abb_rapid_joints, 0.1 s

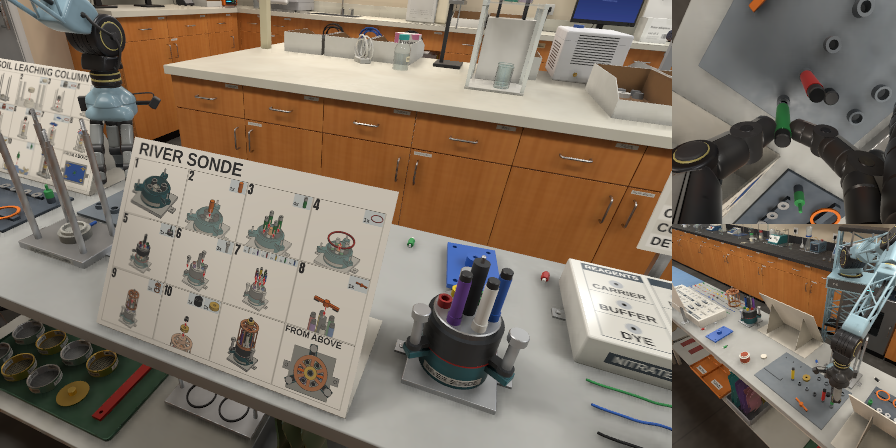R joints -34 65 -37 77 43 53 146, 844 173 95, 0 0 -100, -94 -34 0, 9, tips 0 -19 175, 30 106 172, 0 14 176, -30 95 176. Torso joints 604. Base. Camera 3 -413 480, 86 6 -51, 11 -99 6
MoveAbsJ [-33.8,64.9,-37.4,76.8,43.5,53.0,146.3], vmax, fine, tool0;
g_MoveTo 9.1;
Set_thumb [0.0,-18.5,174.5];
Set_index [30.3,106.2,171.5];
Set_middle [0.0,13.9,176.1];
Set_ring [-30.3,95.5,175.7];
Set_torso [604.4];
Set_base [0.0,0.0,0.0];

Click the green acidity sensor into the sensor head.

MoveAbsJ [-34.2,64.8,-38.2,76.9,44.0,53.5,146.0], vmax, fine, tool0;
g_MoveTo 0.0;
Set_thumb [0.0,3.1,164.2];
Set_index [30.3,107.8,170.8];
Set_middle [0.0,-17.4,159.4];
Set_ring [-30.3,95.7,175.6];
